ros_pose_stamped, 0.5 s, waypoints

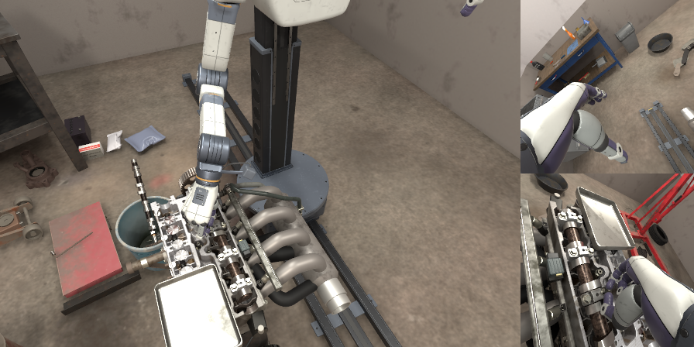R 429 -479 736, 0 0 -100, 68 -74 -1, 0, tips 15 37 105, 19 57 107, 6 44 63, -10 42 57, -22 41 51. L 624 -13 1259, 0 0 -100, -100 0 0, 96, tips 15 12 123, 21 -106 124, 4 -106 125, -13 -107 122, -28 -104 102. Base. Camera 921 -562 1474, -61 29 -74, 44 90 -1
right_pose: {position: {x: 0.4291, y: -0.4795, z: 0.7364}, orientation: {x: -0.932, y: -0.363, z: 0.001, w: 0.003}}
right_gripper: {position: 0.0000}
right_thumb: {thumb_x: 0.0146, thumb_y: 0.0371, thumb_z: 0.1052}
right_index: {index_x: 0.0185, index_y: 0.0572, index_z: 0.1072}
right_middle: {middle_x: 0.0061, middle_y: 0.0443, middle_z: 0.0633}
right_ring: {ring_x: -0.0098, ring_y: 0.0420, ring_z: 0.0567}
right_little: {little_x: -0.0217, little_y: 0.0410, little_z: 0.0515}
left_pose: {position: {x: 0.6239, y: -0.0131, z: 1.2589}, orientation: {x: -0.707, y: 0.707, z: 0.000, w: 0.000}}
left_gripper: {position: 0.0960}
left_thumb: {thumb_x: 0.0150, thumb_y: 0.0120, thumb_z: 0.1231}
left_index: {index_x: 0.0211, index_y: -0.1056, index_z: 0.1242}
left_middle: {middle_x: 0.0040, middle_y: -0.1062, middle_z: 0.1253}
left_ring: {ring_x: -0.0126, ring_y: -0.1069, ring_z: 0.1215}
left_little: {little_x: -0.0282, little_y: -0.1044, little_z: 0.1022}
base: {forward: 0.0000, left: 0.0000, turn_left: 0.000}

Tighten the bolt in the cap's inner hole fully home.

right_pose: {position: {x: 0.4332, y: -0.4799, z: 0.7360}, orientation: {x: -0.773, y: -0.635, z: 0.002, w: 0.002}}
right_gripper: {position: 0.0015}
right_thumb: {thumb_x: 0.0146, thumb_y: 0.0351, thumb_z: 0.1052}
right_index: {index_x: 0.0185, index_y: 0.0591, index_z: 0.1072}
right_middle: {middle_x: 0.0060, middle_y: 0.0438, middle_z: 0.0637}
right_ring: {ring_x: -0.0098, ring_y: 0.0409, ring_z: 0.0568}
right_little: {little_x: -0.0212, little_y: 0.0408, little_z: 0.0521}
left_pose: {position: {x: 0.6249, y: -0.0129, z: 1.2583}, orientation: {x: -0.707, y: 0.707, z: 0.000, w: 0.000}}
base: {forward: 0.0000, left: -0.0001, turn_left: 0.000}
